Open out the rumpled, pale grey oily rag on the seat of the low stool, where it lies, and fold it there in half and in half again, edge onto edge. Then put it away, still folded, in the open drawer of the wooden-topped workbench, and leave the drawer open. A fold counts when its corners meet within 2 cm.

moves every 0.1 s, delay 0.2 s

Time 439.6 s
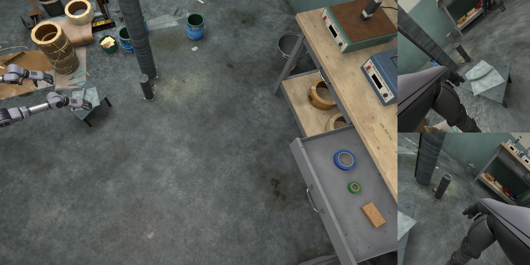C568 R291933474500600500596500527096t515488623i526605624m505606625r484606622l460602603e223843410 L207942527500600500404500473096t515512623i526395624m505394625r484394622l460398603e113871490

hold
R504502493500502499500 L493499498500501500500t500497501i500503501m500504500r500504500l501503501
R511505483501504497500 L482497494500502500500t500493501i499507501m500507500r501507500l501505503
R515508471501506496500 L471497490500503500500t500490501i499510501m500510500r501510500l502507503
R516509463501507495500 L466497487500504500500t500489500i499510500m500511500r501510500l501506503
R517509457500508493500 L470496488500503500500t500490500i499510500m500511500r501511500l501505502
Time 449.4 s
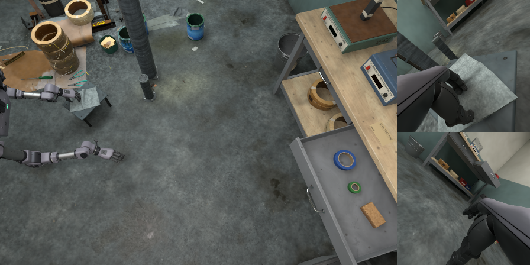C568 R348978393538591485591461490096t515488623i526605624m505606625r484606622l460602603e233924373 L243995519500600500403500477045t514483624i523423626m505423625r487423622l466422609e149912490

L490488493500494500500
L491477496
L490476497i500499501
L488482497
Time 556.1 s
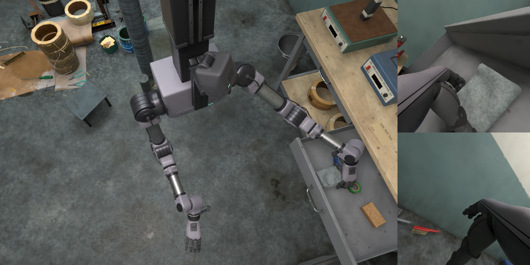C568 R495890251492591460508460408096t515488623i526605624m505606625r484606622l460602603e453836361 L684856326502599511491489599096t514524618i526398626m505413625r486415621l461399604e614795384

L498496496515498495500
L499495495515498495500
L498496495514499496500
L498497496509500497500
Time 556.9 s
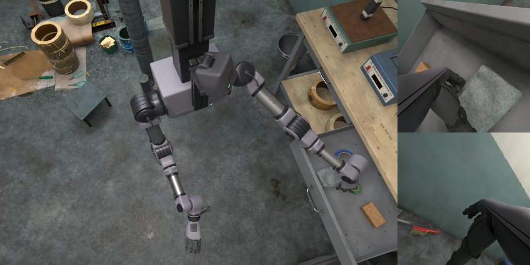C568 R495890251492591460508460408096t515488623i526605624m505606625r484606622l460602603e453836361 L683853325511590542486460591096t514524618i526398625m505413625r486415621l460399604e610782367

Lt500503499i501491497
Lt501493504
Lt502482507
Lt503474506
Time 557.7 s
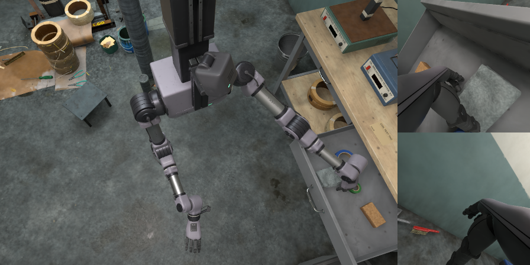C568 R495890251492591460508461408096t515488623i526605624m505606625r484606622l460602603e453836361 L683853325511590542486460591073t518490626i526391623m505413625r486415621l460399604e610782367

hold
hold
L500502502495500502500
L501504504489501504500
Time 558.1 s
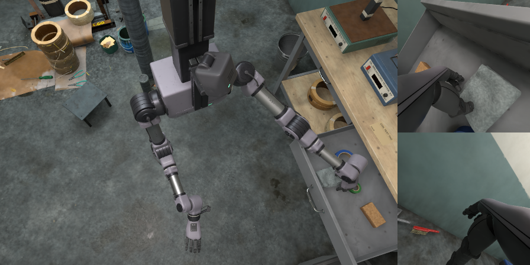C568 R495890251492591460508461408096t515488623i526605624m505606625r484606622l460602603e453836361 L683853325511590542486460591050t521467625i526391623m505413625r486415621l460399604e610782367

L502505506486502505500
L502504505486502505500
L501503503486501504500
L501503502486500504500
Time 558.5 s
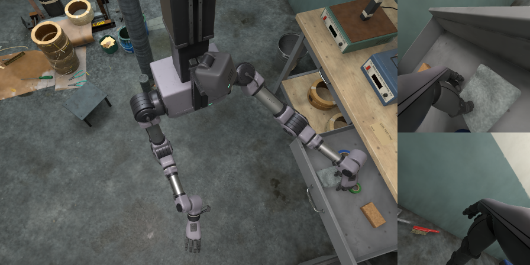C568 R495890251492591460508461408096t515488623i526605624m505606625r484606622l460602603e453836361 L683855326507596527490474596050t521467625i526390623m505413625r486415621l460399604e612792378

L501503503491500503500
hold
L500500499
hold
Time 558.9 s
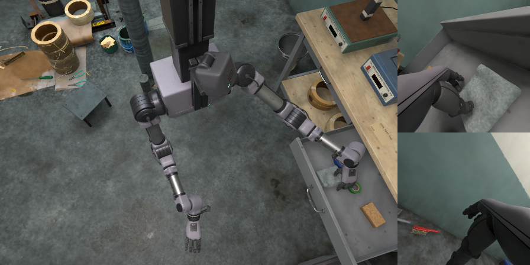C568 R495890251492591460508461408096t515488623i526605624m505606625r484606622l460602603e453836361 L684856326503599512491488599050t521466625i526390623m505413625r486415621l460399604e614795385

hold
hold
L499501500
hold
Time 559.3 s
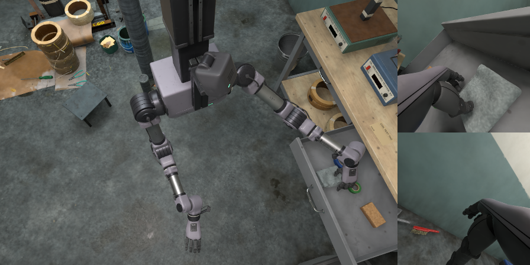C568 R495890251492591460508461408096t515488623i526605624m505606625r484606622l460602603e453836361 L684856326502599512491488599050t521467625i526390623m505413625r486415621l460399604e614795385

hold
hold
Lt502485497
hold
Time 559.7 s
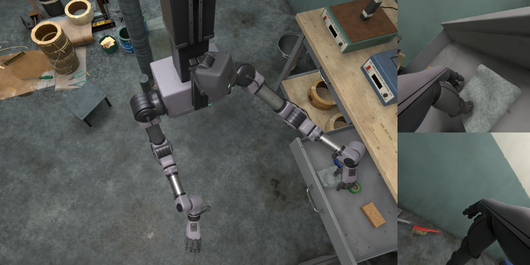C568 R495890251492591460508461408096t515488623i526605624m505606625r484606622l460602603e453836361 L683856326502599512491488599050t521467625i526390623m505413625r486415621l460399604e614795385

hold
Lt501495498
hold
hold
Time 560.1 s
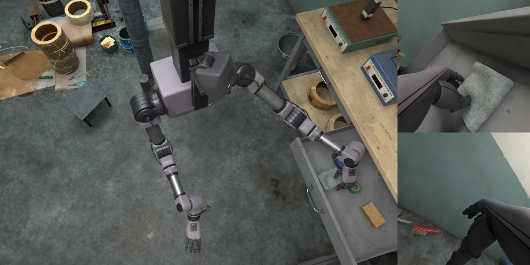C568 R495890251492591460508461408096t515488623i526605624m505606625r484606622l460602603e453836361 L683856326502599512491488599036t523453622i526390623m505413625r486415621l460399604e614795385

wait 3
L500497500
L499494500
L500490500
L500487500
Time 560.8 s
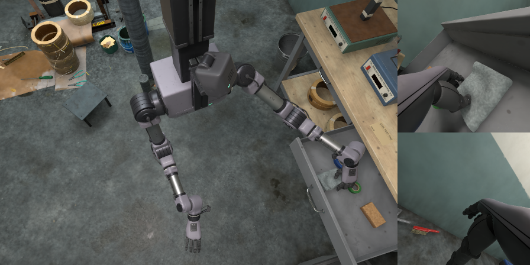C568 R495890251492591460508461408096t515488623i526605624m505606625r484606622l460602603e453836361 L683855326502599512491488599036t523452621i526390623m505413625r486415621l460399604e614796386

L500481500
L500479501
L500486501
L500496500
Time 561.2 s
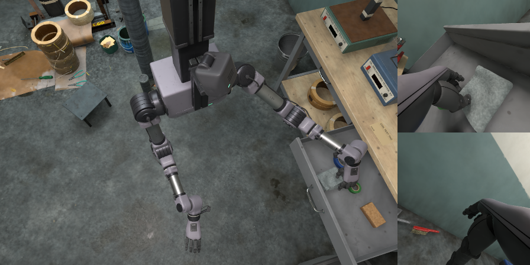C568 R495890251492591460508461408096t515488623i526605624m505606625r484606622l460602603e453836361 L683848326503599512491489599035t523452621i526390623m505413625r486415621l460399604e615796389

hold
L500500500t498506502i499507502m500507500r501506500l501505502
L498491502499499500500t492536503i497528503m500505500r500503500l504517506
L496478503497497500500t492539503i498522502m500500499r500498500l503513505
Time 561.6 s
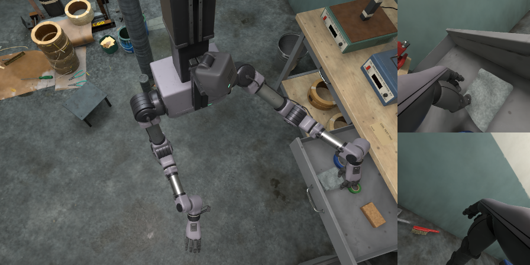C568 R495890251492591460508461408096t515488623i526605624m505606625r484606622l460602603e453836361 L683846326502599512491488599035t523452621i526391623m505413625r486415621l461399604e615796389

L494467505496495500500t495534501i499510499m500493500r499492500l501503501
L492461506496494501500t498520499i501494498m500490500r499489500l499493498
L492460506495494502500t500514499i501490499m500489500r499489500l498490497
L492459506495494502500t500512500i501489500m500489500r499489500
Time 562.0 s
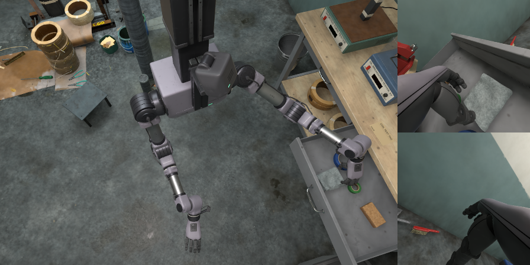C568 R495890251492591460508461408096t515488623i526605624m505606625r484606622l460602603e453836361 L681836328502600508486493599064t515492625i524413626m505413625r486413622l464415610e617798400

L493467505496495501500t500511500i501490501m500489500r499491500l498492496
L494474503497496501500t500510499i501490499m500489500r499492500l498492496
L496484501498497501500m500493500r499493500l498493496
Ll499493497
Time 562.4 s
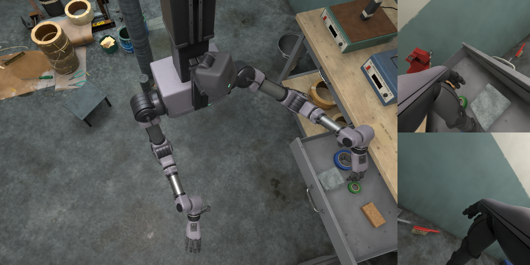C568 R495890251492591460508461408096t515488623i526605624m505606625r484606622l460602603e453836361 L678820330501600501478499598094t515508624i525399625m505399625r484400622l462406607e621796409

L500500500
hold
hold
hold
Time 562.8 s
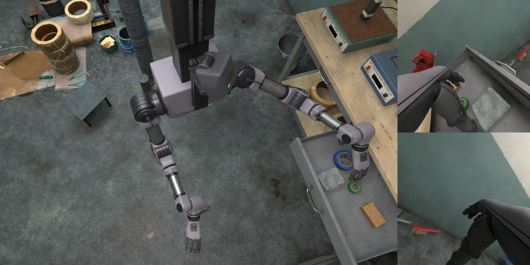C568 R495890251492591460508461408096t515488623i526605624m505606625r484606622l460602603e453836361 L677817330500600500476500597096t515512623i526394624m505394625r484394622l460399604e621795410

hold
L501499500
hold
hold
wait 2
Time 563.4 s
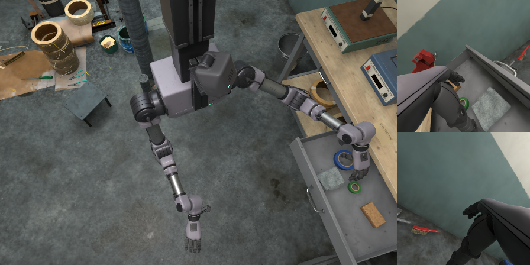C568 R495890251492591460508461408096t515488623i526605624m505606625r484606622l460602603e453836361 L677817330500600500476500597096t515512623i526394624m505394625r484394622l460398603e621795410

hold
hold
hold
hold
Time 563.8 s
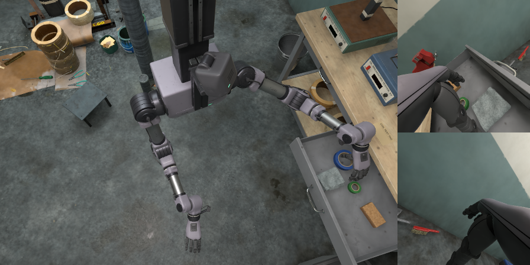C568 R495890251492591460508461408096t515488623i526605624m505606625r484606622l460602603e453836361 L677817330500600500476500597096t515512623i526394624m505394625r484394622l460398603e621795410

hold
hold
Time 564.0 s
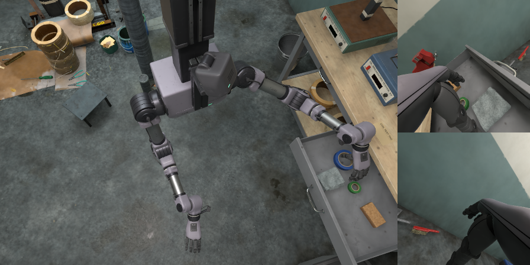C568 R495890251492591460508461408096t515488623i526605624m505606625r484606622l460602603e453836361 L677817330500600500476500597096t515512623i526394624m505394625r484394622l460398603e621795410

hold
hold
hold
hold
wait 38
done
